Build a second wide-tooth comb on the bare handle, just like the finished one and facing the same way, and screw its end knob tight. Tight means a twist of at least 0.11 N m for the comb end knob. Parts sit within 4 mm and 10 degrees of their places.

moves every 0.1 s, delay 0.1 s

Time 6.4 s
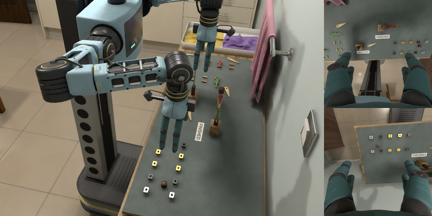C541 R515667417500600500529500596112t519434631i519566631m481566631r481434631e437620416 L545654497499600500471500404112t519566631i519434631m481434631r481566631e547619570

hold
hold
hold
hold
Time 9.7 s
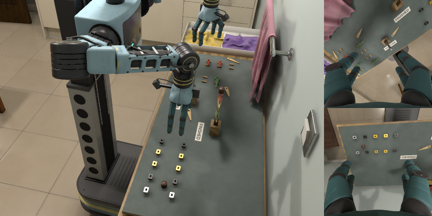C541 R521674441500600499527501596112t519434631i519566631m481566631r481434631e448607420 L553659545500600499419500442085t519551631i519450631m481450631r481550631e548624617

R505507524501499500500 L508510549501519500500t500495500i500505500m500505500r500495500e479511541
R505507524 L509513548501519500500t500495500i500505500m500505500r500495500
R505507524 L509515547501518500500t500495500i500505500m500505500r500495500
R505507524500499499500 L509519546501516500500t500495500i500505500m500505500r500495500
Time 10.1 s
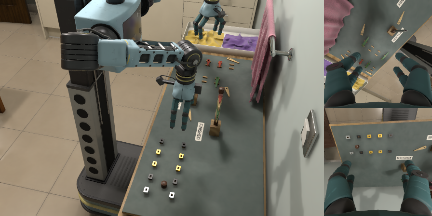C541 R524677449500600500526500596112t519434631i519566631m481566631r481434631e454603422 L557663561500600499408500462073t519545631i519455631m481455631r481545631e541629632

R505507524 L509521545501515500500t500493500i500510500m500510500r500490500
R506507524 L509524543501514500500t500482498i500527496m500527496r500473496
R506506525 L509526541501513500500t500495500i500505500m500505500r500495500
R506507524 L510529540501513500500t500492499i500510499m500510499r500490499
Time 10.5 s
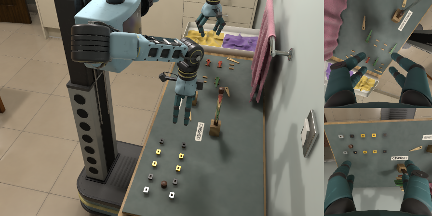C541 R526680458500600499526501597112t519434631i519566631m481566631r481434631e461599425 L561671576500600499402500479044t519532630i519471630m481471630r481529630e532634643

R505507523501499500500e521498508 L510530540501513500500t500502501i500494501m500494501r500506501
R505507523e521504504 L510532541500513500500
R505507523e521508502 L510534541500513499500t500500501i500498501m500498501r500502501
R505507524e521510501 L510535541500513499500t500499500
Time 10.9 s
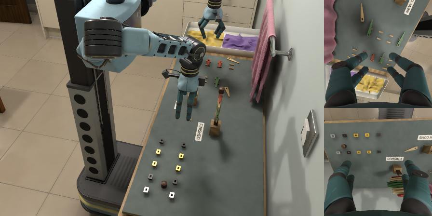C541 R529682466500600499525501597112t519434631i519566631m481566631r481434631e468598428 L565681590499600500400499495047t519532631i519469631m481469631r481531631e523637651

R505508524e522511502 L510535540501513499500i500501500m500501500r500499500
R505508524e522511502 L510535541501513500500t500491498i500513497m500513497r500487497
R505508523500499499500e521511503 L510533540501513500500t500496500i500504500m500504500r500496500
R504507521 L508530537500512499500t500490498i500515497m500515497r500485497
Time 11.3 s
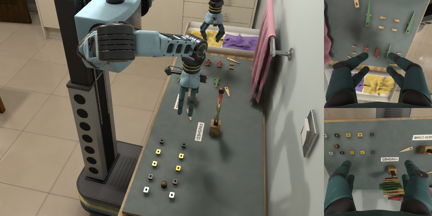C541 R531685474500600499525501597112t519434631i519566631m481566631r481434631e476601428 L569694604499600500401499510036t519526630i519475630m481475630r481525630e514638656

R504505518 L507526532500511499500t500501501i500499501m500499501r500501501
R503503514 L505520526500508499500t500501501
R502502509501500500500 L503514518501506499500t500503501
R501501504 L501507510
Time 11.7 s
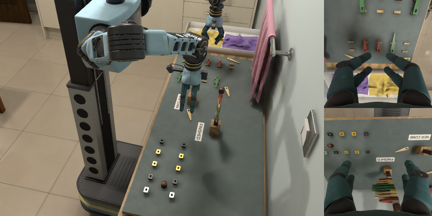C541 R533687480500600499524501597112t519434631i519566631m481566631r481434631e482602431 L572703615499600499402500522032t519525631i519477631m481477631r481523631e510639658

R500501501 Li500498500
Lm500499500r500501500
L499499499500500500500i500499500
hold
hold
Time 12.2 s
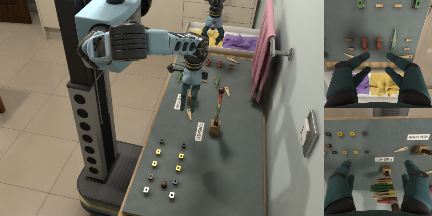C541 R533687481500600500524500597112t519434631i519566631m481566631r481434631e483602432 L573704616500600500403500524035t519525631i519475631m481475631r481525631e509639658

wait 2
R498499499 L498498499
hold
R498499499
L498499499
hold
